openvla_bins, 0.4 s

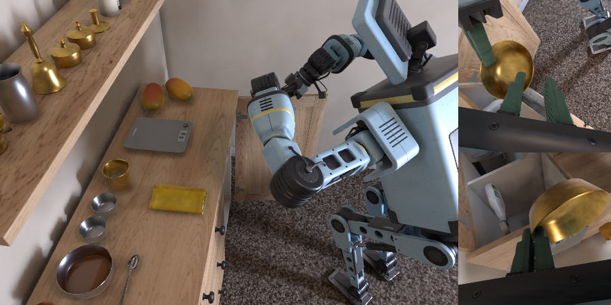R 176 -172 1299, -64 63 44, -12 49 -87, 4. L 173 -119 1193, 34 30 89, 20 90 -38, 26. Camera 1687, 0 -71 -71

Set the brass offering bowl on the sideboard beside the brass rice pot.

128 128 128 128 128 128 0 128 129 130 128 129 127 60
